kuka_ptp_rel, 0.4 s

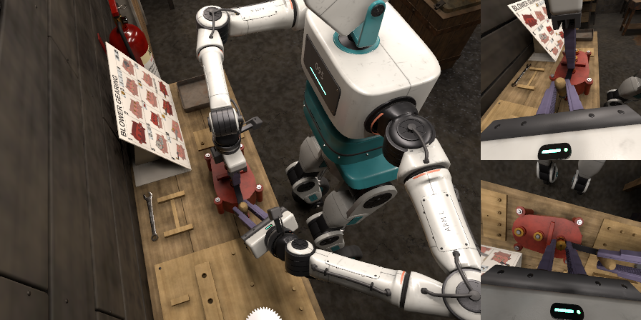R joints 97 2 -97 87 -83 84 78, 405 65 947, 0 0 -100, -11 99 0, 25. L joints 79 83 -101 122 133 -30 -69, 410 173 955, 30 -79 -53, -94 -35 0, 23. Torso joints 378. Base. Camera 459 559 1824, -8 -52 -85, -96 27 -7

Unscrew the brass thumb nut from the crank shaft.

R: PTP_REL {A1 -1.51, A2 0.42, A3 1.71, A4 0.29, A5 -1.68, A6 1.30, A7 -50.56}
R: GRIP(0.0)
L: GRIP(0.0)
